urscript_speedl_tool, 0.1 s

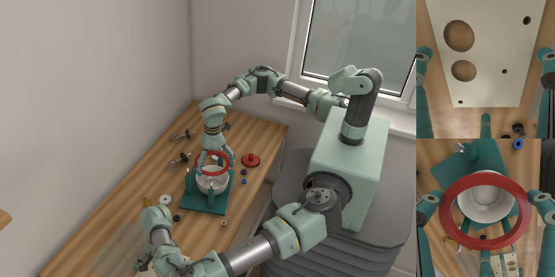R 16 1001 1055, 0 100 0, 36 0 -93, 128, tips 0 -72 148, 62 35 148, -62 35 148. L -150 1135 704, 0 100 0, -100 0 -9, 142, tips 0 84 145, 75 -43 144, -74 -43 145. Base. Camera 2039, 0 64 77, 100 0 0

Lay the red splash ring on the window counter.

speedl(in_tool([0.061, -0.123, -0.115, 0.00, 0.00, 0.00]), a=5) # right
rq_move(52) # right
set_thumb([0.000, 0.000, 0.000]) # right
set_index([0.000, 0.000, 0.000]) # right
set_middle([0.000, 0.000, 0.000]) # right
speedl(in_tool([-0.126, -0.084, -0.154, 0.00, 0.06, -0.46]), a=5) # left
rq_move(0) # left
set_thumb([0.000, -0.013, 0.013]) # left
set_index([-0.033, 0.015, 0.031]) # left
set_middle([0.031, 0.022, 0.030]) # left
set_base([0.000, 0.000, 0.00])
